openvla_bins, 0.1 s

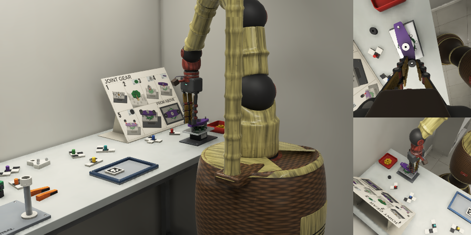R 62 6 1956, 1 97 25, 57 20 -79, 24. Camera 599, -1 -97 -25

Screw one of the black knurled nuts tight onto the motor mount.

128 128 128 128 169 138 26
